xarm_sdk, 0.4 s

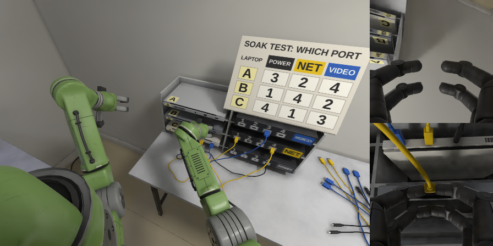R 679 201 948, 82 0 -57, 1 100 1, 10, tips 17 -14 130, 18 12 131, -18 4 131, -18 -5 131. L 491 524 1109, 70 25 -66, -34 94 0, 25, tips 19 20 130, 18 -21 130, -18 -20 130, -18 20 131. Base. Head 25 41. Camera 106 38 1498, 68 31 -66, 42 -91 0
right.set_servo_cartesian([679.2, 200.6, 947.7, 179.2, 55.3, 179.1])
right.set_gripper_position(64)
right.move_thumb(17.4, -14.0, 129.8)
right.move_index(18.4, 11.5, 130.7)
right.move_middle(-18.4, 4.1, 131.3)
right.move_ring(-18.4, -5.3, 131.0)
left.set_servo_cartesian([491.1, 523.7, 1109.1, -179.6, 48.4, -159.7])
left.set_gripper_position(166)
left.move_thumb(18.7, 20.1, 130.2)
left.move_index(18.4, -20.6, 130.1)
left.move_middle(-18.4, -20.0, 130.5)
left.move_ring(-18.4, 19.9, 130.7)
base.move(0.0, 0.0, 0.0)
head.move(24.8, 41.3)

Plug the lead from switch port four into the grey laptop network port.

right.set_servo_cartesian([689.8, 201.1, 947.6, 179.2, 55.6, 179.0])
right.set_gripper_position(0)
right.move_thumb(18.7, 4.8, 116.8)
right.move_index(18.4, -16.8, 108.8)
right.move_middle(-18.4, -24.7, 106.4)
right.move_ring(-18.4, 23.6, 107.0)
left.set_servo_cartesian([492.1, 523.7, 1108.5, -179.8, 48.4, -159.8])
left.set_gripper_position(168)
left.move_thumb(18.7, 20.4, 130.9)
left.move_index(18.4, -20.4, 129.7)
left.move_middle(-18.4, -20.4, 131.1)
left.move_ring(-18.4, 19.5, 130.7)
base.move(0.2, 0.0, 0.0)
